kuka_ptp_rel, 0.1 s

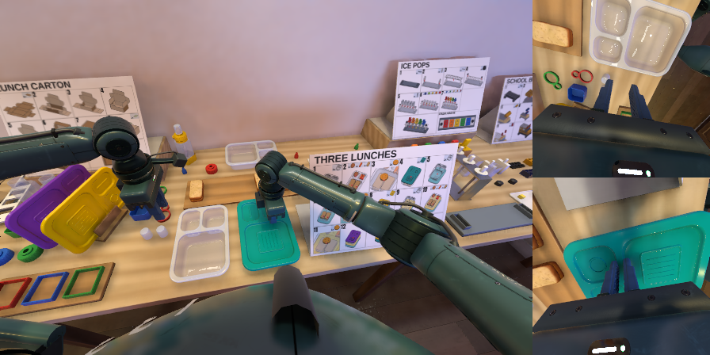R joints 56 4 -71 76 52 -96 137, 461 23 62, 1 -3 -100, -96 -28 -1, 10. L joints 90 70 -99 120 86 -83 -24, 380 299 175, 1 0 -100, -96 -27 -1, 30. Torso joints 449. Base. Head 6 45. Camera 110 8 580, 71 7 -70, 10 -100 0

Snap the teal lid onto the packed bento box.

R: PTP_REL {A1 0.03, A2 -0.05, A3 -0.05, A4 -0.07, A5 -0.04, A6 -0.07, A7 -0.01}
R: GRIP(24.7)
